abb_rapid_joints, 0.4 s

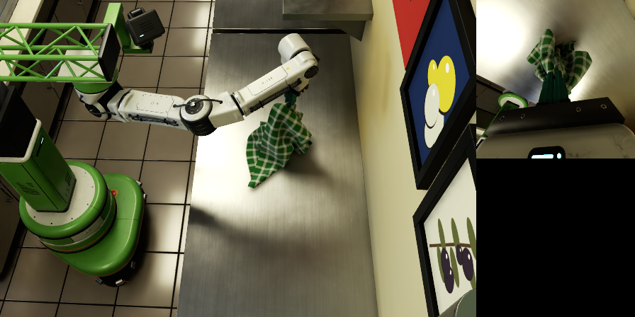R joints 28 103 -80 55 -85 105 -21, 932 41 1133, 0 0 -100, 76 -65 0, 4. Torso joints 381. Camera 871 -966 2339, -7 54 -84, 100 6 -5
MoveAbsJ [27.6,102.6,-80.5,54.6,-85.2,104.9,-21.0], vmax, fine, tool0;
g_MoveTo 3.9;
Set_torso [380.9];

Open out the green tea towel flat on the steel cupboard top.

MoveAbsJ [27.3,104.3,-81.1,53.2,-83.6,105.4,-21.7], vmax, fine, tool0;
g_MoveTo 4.7;
